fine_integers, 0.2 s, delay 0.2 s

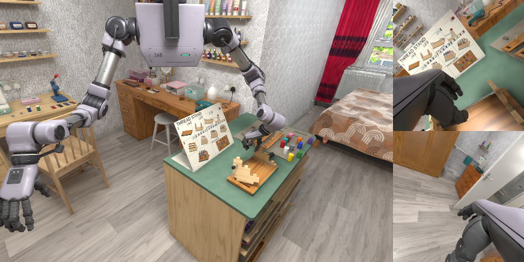R 592 -425 1009, 0 0 -100, 100 0 0, 96, tips 15 -12 123, 26 105 124, 5 106 125, -16 106 122, -40 102 103. L 172 412 877, 8 0 -100, 72 69 6, 31, tips 15 -24 124, 23 -70 125, 5 -70 125, -11 -40 66, -27 -38 59. Base. Camera 1052 -20 1510, -86 12 -49, 13 99 2
59220,-42455,100863,-22210,-22212,2,9600,1502,-1199,12309,2592,10543,12444,500,10619,12530,-1610,10618,12174,-3972,10202,10318,17241,41235,87660,12027,28246,463,3075,1513,-2391,12450,2251,-6977,12546,500,-6954,12544,-1133,-4037,6589,-2710,-3787,5932,0,0,0

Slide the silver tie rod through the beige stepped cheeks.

59223,-42471,100875,-22215,-22216,5,9600,1500,-1193,12310,2592,10539,12445,500,10616,12531,-1610,10615,12175,-3972,10200,10320,19028,37980,88489,10920,27972,575,3110,1518,-2368,12452,2245,-6965,12524,500,-6888,12506,-1149,-4028,6512,-2714,-3786,5940,2,4,0
